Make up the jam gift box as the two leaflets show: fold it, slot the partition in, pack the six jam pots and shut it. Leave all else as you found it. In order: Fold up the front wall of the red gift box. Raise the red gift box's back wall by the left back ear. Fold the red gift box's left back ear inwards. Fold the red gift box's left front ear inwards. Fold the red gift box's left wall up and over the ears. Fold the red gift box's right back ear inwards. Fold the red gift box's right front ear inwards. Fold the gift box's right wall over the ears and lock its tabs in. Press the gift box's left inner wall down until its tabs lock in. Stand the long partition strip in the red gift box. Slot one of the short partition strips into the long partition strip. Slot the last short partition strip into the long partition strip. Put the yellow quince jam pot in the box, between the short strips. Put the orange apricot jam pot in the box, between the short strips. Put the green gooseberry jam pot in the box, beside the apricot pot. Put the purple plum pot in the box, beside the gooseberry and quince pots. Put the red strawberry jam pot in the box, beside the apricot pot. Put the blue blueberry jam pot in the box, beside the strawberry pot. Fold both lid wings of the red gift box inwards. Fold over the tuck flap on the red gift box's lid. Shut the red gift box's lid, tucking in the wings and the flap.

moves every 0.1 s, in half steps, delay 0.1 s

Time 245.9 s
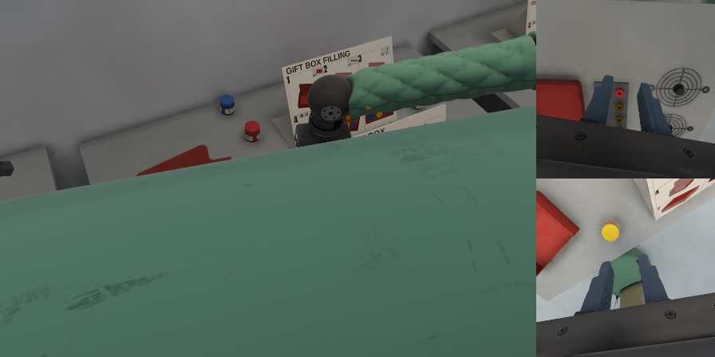C552 R536692404500600501599500510030e654593386 L353712375500600500527501404030e326599264

B501456522
B501452524
B501449526
B501445528
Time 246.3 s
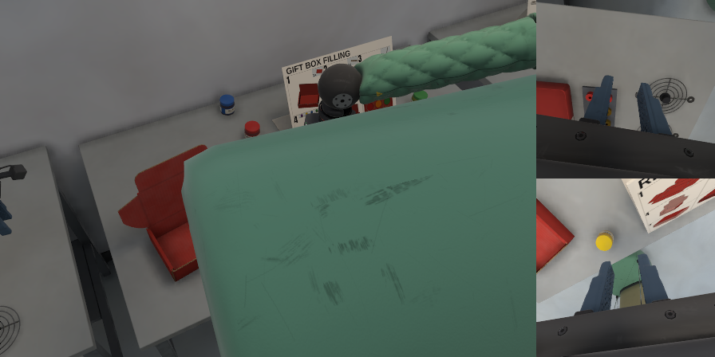C552 R542692413500600501598500517030e662593405 L361712371500600501534501406030e343599259

B501444529
B502442529
B502440531
B502439531
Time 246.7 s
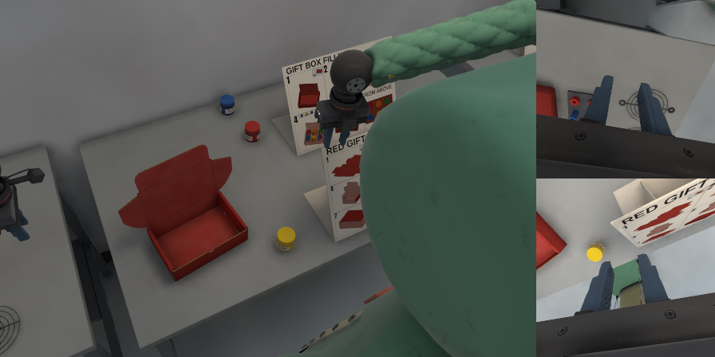C552 R549692426499600501597500526030e669593428 L373712368500600501542501409030e364599254

B502439531
B502438532
R504498497 B502439531
B502439531
